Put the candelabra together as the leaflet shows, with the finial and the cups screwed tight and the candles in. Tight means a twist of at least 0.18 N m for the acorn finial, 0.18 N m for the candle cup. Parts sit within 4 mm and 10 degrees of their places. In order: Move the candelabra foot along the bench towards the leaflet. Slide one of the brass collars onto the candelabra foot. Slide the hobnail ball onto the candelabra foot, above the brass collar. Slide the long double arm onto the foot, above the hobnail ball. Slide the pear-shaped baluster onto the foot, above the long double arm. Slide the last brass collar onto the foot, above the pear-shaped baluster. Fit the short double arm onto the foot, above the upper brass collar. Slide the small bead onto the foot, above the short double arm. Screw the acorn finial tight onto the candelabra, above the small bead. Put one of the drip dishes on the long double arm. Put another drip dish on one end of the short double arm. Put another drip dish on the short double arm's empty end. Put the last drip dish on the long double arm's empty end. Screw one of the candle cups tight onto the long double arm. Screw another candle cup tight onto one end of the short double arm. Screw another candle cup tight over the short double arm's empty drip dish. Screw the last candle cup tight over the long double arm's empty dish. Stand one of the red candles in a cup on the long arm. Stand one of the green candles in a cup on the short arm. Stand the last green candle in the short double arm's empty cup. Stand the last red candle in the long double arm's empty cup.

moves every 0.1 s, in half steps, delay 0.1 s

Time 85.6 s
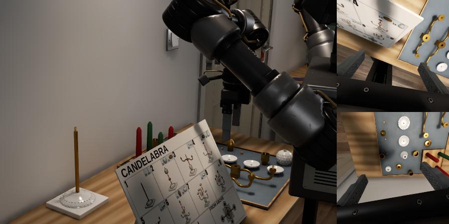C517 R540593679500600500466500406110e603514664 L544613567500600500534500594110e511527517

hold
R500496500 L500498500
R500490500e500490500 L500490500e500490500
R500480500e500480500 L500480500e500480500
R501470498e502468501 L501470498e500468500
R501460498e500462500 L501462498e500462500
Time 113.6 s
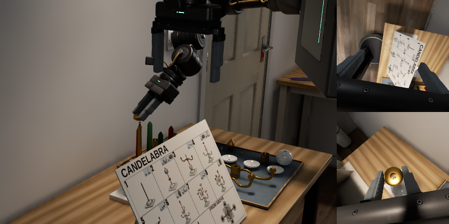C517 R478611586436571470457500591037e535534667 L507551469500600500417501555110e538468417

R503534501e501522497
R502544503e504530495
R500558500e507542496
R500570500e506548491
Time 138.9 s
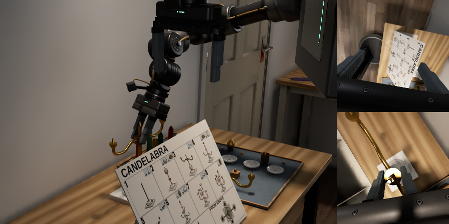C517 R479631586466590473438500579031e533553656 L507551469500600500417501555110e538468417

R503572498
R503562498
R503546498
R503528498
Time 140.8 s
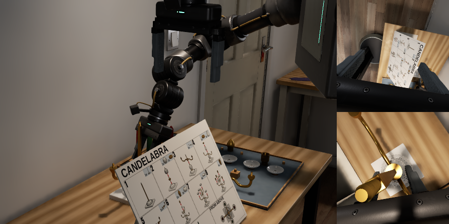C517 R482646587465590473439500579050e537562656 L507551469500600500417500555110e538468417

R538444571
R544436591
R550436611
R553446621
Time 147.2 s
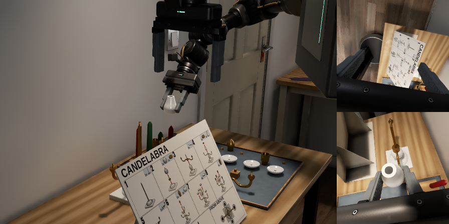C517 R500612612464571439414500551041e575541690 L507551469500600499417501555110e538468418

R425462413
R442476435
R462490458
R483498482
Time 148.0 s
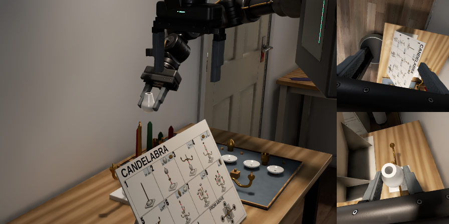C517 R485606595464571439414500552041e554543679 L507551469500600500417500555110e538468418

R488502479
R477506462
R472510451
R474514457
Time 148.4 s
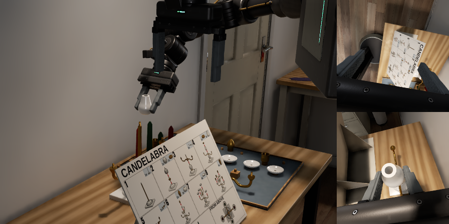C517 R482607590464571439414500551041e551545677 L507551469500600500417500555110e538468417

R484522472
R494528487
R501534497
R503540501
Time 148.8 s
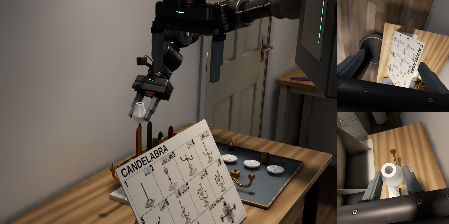C517 R479612585464571439414500551041e546548672 L507551469500600500417500555110e538468417

R502554499
R502568499
R501578497
R500582500
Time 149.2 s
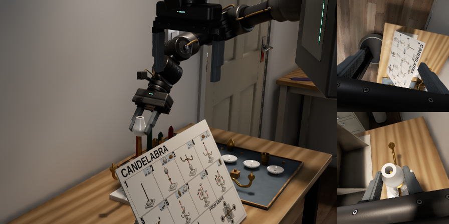C517 R479624585464571439414500551041e546554670 L507551469500600500417500555110e538468417

R501576502
R504568502
R503550501
R502532499
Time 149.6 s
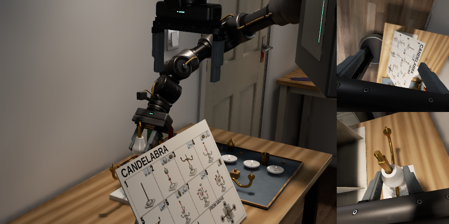C517 R479639585464570439414501551041e547562666 L507551469500600500417500555110e538468417

R502514499
hold
hold
R500502500500500500521
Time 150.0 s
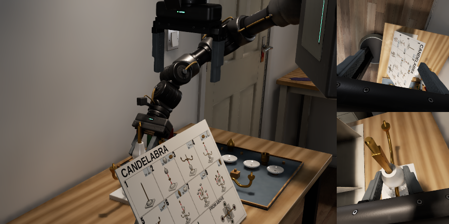C517 R479641585464570439414500552041e547564664 L507551469500600500417500555110e538468417

hold
hold
hold
hold
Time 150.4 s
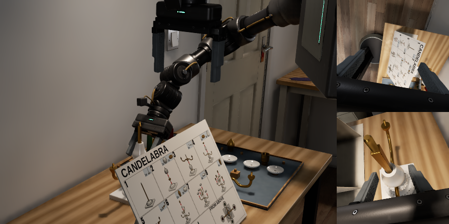C517 R479642585464571439414500552062e547565664 L507551469500600500417500555110e538468417

hold
R506492508
R514482522
R524474532502504499500
R532470537503512498500
R545464542505526497503
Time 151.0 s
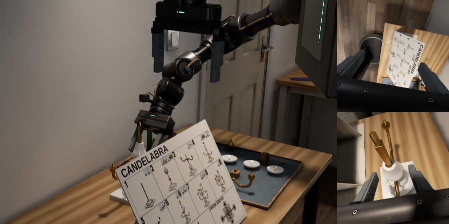C517 R481639588463571440415500552062e550562668 L507551469500600500417501555110e538468417

R565454558508544494500e563462562
R581458576511562491489e572462562
R591476591512576485500
R592506600509584482488
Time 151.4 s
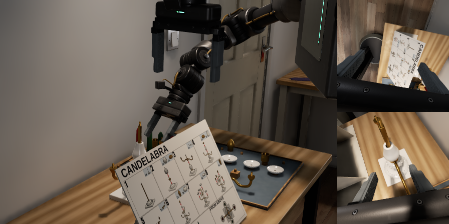C517 R493631600451575456432500574065e561556679 L507551469500600500417501555110e538468417

R581534604508586480500
R566566603506586479500
R550594597503584479500
R535610582501576480500
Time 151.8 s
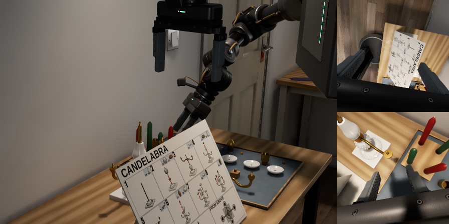C517 R510636620446584491484501599053e572555684 L507551469500600500417500555110e538468417

R521614568501566483500
R510596548499548488500
R505572530500526493500
R503542515501510497500
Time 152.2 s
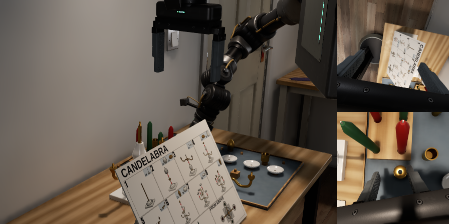C517 R515657634457589513529500596053e571564680 L507551469500600500417500555110e538468417

R502520506
R501504502500502500500
hold
hold
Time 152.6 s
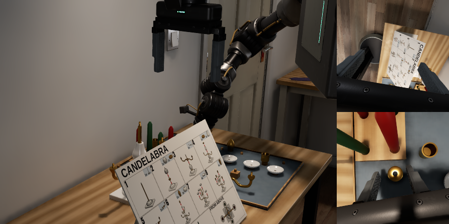C517 R515662636459590515534500594053e571567678 L507551469500600500417500555110e538468417

R500518500e494502494
R501534502
R499538503
R499534503
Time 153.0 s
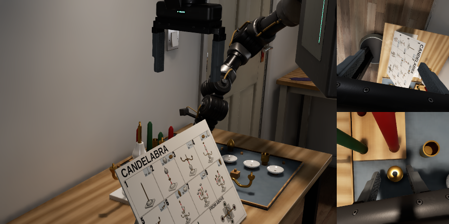C517 R515665636459590515534500594053e570567677 L507551469500600500417500555110e538467417

R498526501
R500522500
R500512500
hold
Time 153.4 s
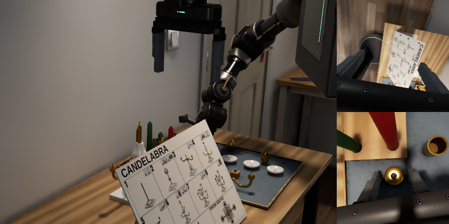C517 R515671636459590515534500594053e570570675 L507551469500600500417501555110e538467417

hold
R500500500500500500472
hold
hold
hold
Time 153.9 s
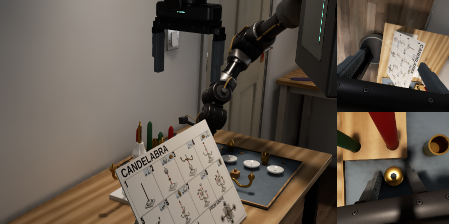C517 R515672636459590515534500594042e570571675 L507551469500600500417500555110e538467417

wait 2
R501496502
R501480502
R499460503
R500450500
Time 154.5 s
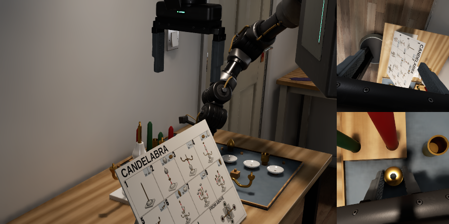C517 R515671636459590515534500594037e570570676 L507551469500600500417500555110e538467417

R500452500
R500470500
hold
hold
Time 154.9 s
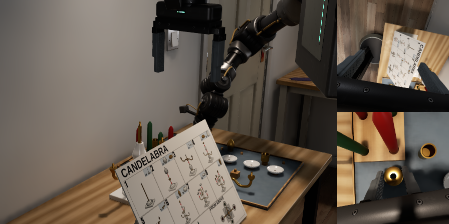C517 R515662637459590515534500594037e571566679 L507551469500600500417500555110e538467417

hold
hold
hold
R503500501
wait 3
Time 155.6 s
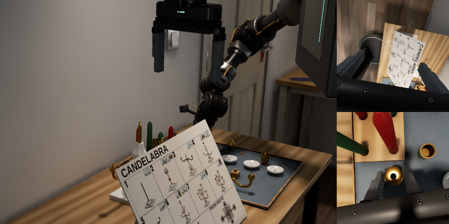C517 R515662637459590515534500594037e571566679 L507551469500600500417500555110e538467417

R499476496
R497448488
R486412471
R472394454499500498500e430474482
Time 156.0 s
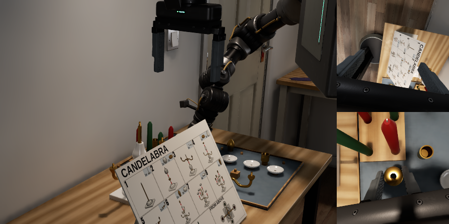C517 R515655635459590515534500594037e570564679 L507551469500600500417501555110e538467417

R456384431e384470452
R443388418e344448424
R436394408e325414402
R435400406e331380389
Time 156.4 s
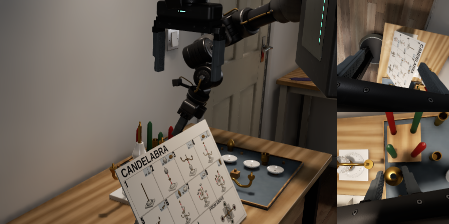C517 R506633621459590513533502594037e551557672 L507551469500600499417500555110e538467418

R433404403e352358378
R434412400e381356368
R438422402e413368375
R445432409e436382382
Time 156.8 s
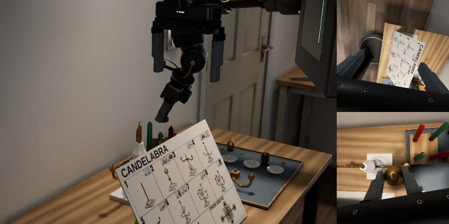C517 R493616602459590514534500594037e522532650 L507551469500600499417501555110e538468418

R458456429500500500500e461412406
R473478453e480444437
R487492477e490472463
R496496493e497492488
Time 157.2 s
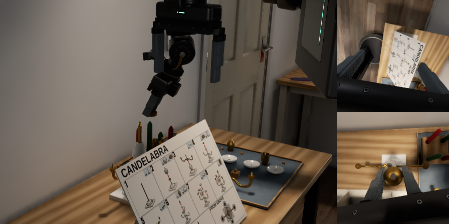C517 R486608589459590515534500594037e513514631 L507551469500600500417500555110e538468418

hold
hold
hold
R481504496
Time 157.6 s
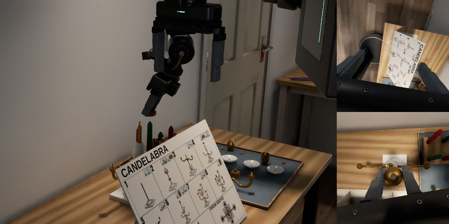C517 R485608589459590514534500594037e513513629 L507551469500600500417501555110e538467417

R462508494
R461516495
R474524498
R488530501
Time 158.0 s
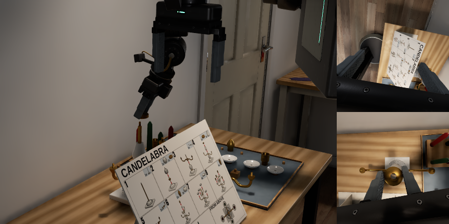C517 R479610587460590515534500594037e513515629 L507551469500600500417500555110e538468417

R496534501
R500540500
R503550501
R502556499
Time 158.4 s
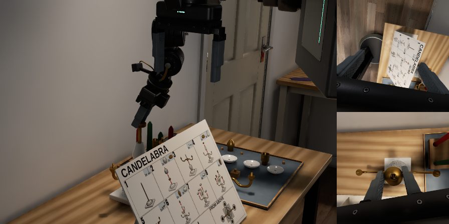C517 R478618587459590514534500594037e512520628 L507551469500600500417500555110e538468417

R500558500
R500548500e500530486
R500532500e499516491
Re501508497
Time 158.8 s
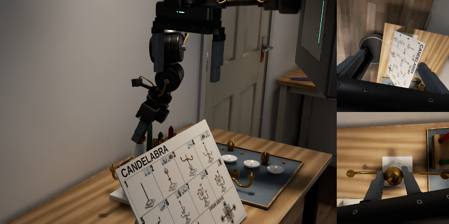C517 R478628588459590515534500594037e512529627 L507551469500600500417501555110e538468417

R502504499
hold
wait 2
R500502500500500500516
hold
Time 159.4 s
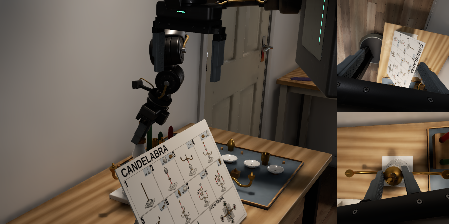C517 R478629587459590514534500594037e512530626 L507551469500600500417500555110e538467417

hold
hold
hold
hold
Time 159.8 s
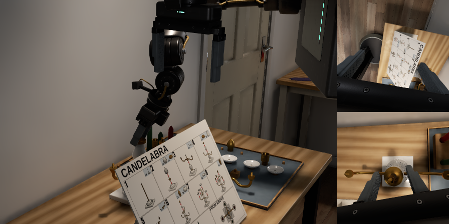C517 R478629587459590515534500594053e512530626 L507551469500600500417500555110e538467417

R508488497
R520472494
R531454496501500497500
R538442503498502494500
R557434517496506486500
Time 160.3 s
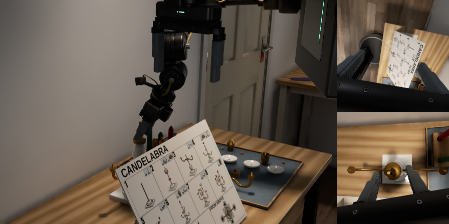C517 R482625587459590514534500594053e512527627 L507551469500600500417501555110e538467417

R583432534491510479500e516436549
R612446543488512472503e525434563
R639474547487514466500e531464573
R650510542485514462500e535504578
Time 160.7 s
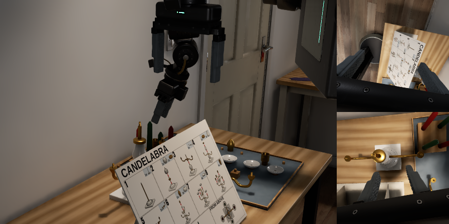C517 R497612592471595511539501592053e515515635 L507551469500600500417500555110e538468417

R646540535484514465495e534538573
R635564530485512469500e533564564 Le499500498
R624584528490510478500
R609602524493506486505
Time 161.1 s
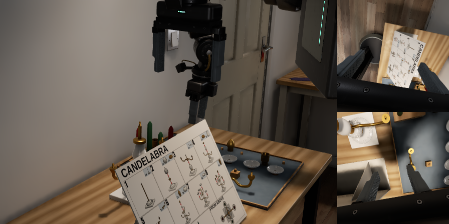C517 R525618599494600503547500588056e521520650 L507551469500600500417500555110e538468417

R592618516
R572626510
R550626507e538610506
R530606506e535582506
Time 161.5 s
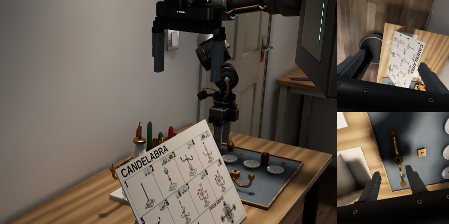C517 R544640603500600500550500587051e528543655 L507551469500600500417500555110e538468417

R513578506
R502544503
hold
hold
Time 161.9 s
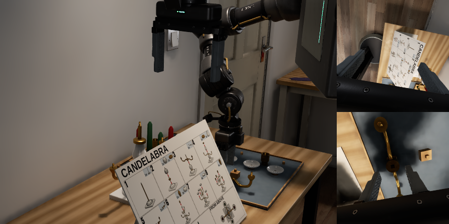C517 R548657604500600500550500587051e534556656 L507551469500600500417500555110e538468417

hold
hold
R500500500
hold
R500510500
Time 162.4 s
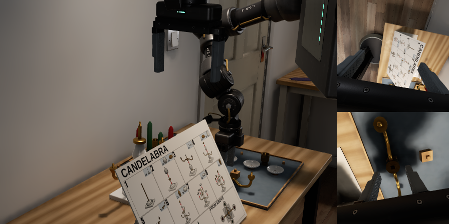C517 R548658604500600500550500587051e534556656 L507551469500600500417500555110e538468417

R500528500
R500538500
R500540500
R498532501
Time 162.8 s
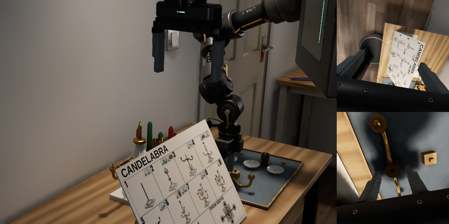C517 R548663604500600500550500587051e535559656 L507551469500600500417500555110e538468417

R501526502
R500516500
hold
R500502500
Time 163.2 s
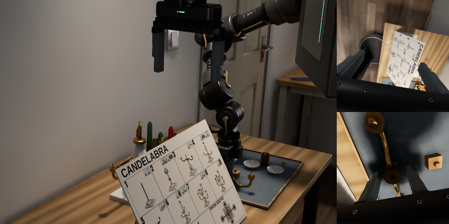C517 R548668604500600500549500587051e537562656 L507551469500600500417500555110e538468417

hold
R500500500500500500469
hold
hold
hold
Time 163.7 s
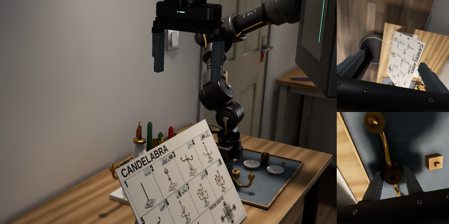C517 R548668604500600500549500587033e537562656 L507551469500600500417500555110e538468417

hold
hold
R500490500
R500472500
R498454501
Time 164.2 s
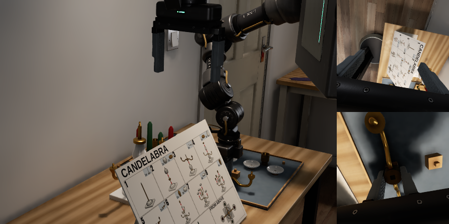C517 R548667604500600500550500587030e537562656 L507551469500600500417500555110e538468417

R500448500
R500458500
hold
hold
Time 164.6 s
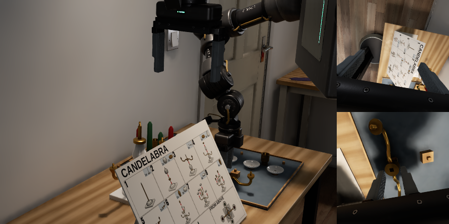C517 R547658604500600500549500587031e535557657 L507551469500600500417500555110e538468417

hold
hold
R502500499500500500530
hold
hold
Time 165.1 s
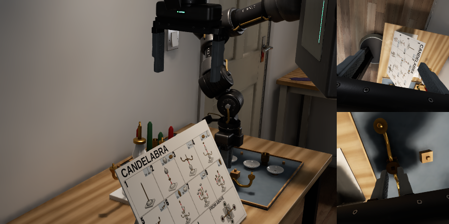C517 R547658604500600500550500587020e535557657 L507551469500600500417500555110e538468417

hold
hold
hold
R501502502
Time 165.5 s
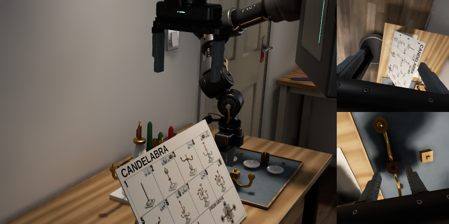C517 R548658604500600500549500587050e535557657 L507551469500600500417500555110e538468417

R501518502e499506496
R500534500e503516493
R500538500
R500534500
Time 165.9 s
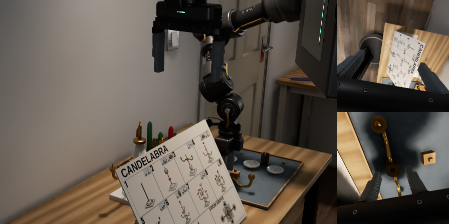C517 R548662604500600500549500587050e535558656 L507551469500600500417500555110e538468417

R500528500
R499522498
R500514500
hold
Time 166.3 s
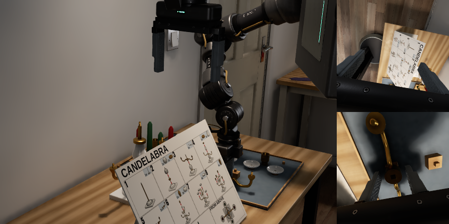C517 R547668604500600500549500587050e537562656 L507551469500600500417500555110e538468417

hold
hold
R500500500500500500470
hold
hold
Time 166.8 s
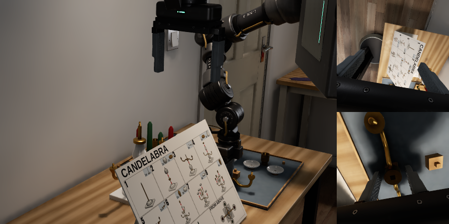C517 R548668604500600500549500587045e537562656 L507551469500600500417500555110e538468417

hold
hold
hold
R500488500
R500470500
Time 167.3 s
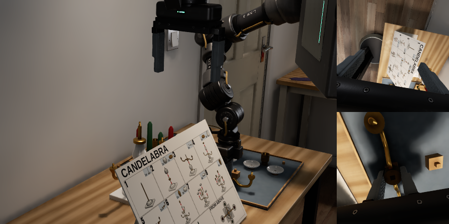C517 R548668604500600500549500587030e537562656 L507551469500600500417500555110e538468417

R500454500
R503446501
R502456499
R500476500
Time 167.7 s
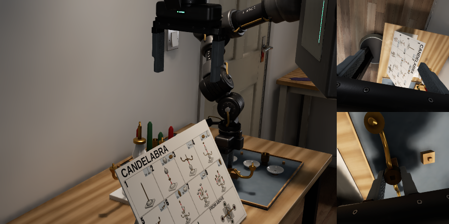C517 R548659604500600500549500587030e536558657 L507551469500600500417500555110e538468417

hold
hold
R499474498
R498442497
